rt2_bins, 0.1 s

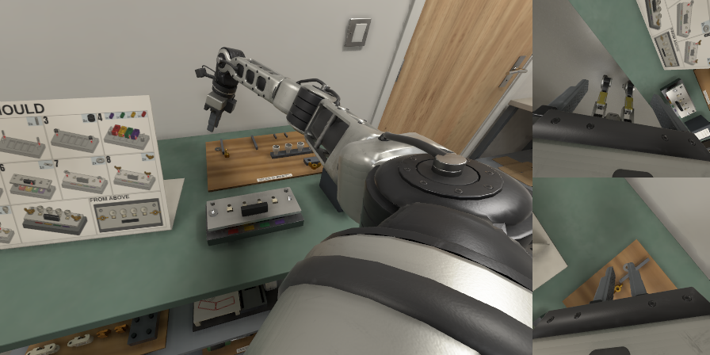R 608 -470 106, 38 17 -91, 40 -92 0, 24. L 434 41 305, 0 0 -100, 0 -100 0, 110. Base. Head -53 40. Camera 91 -68 407, 46 -62 -64, -80 -60 0

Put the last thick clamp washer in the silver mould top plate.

0 129 127 116 128 127 126 200 128 128 128 128 128 128 0 128 128 128 128 128
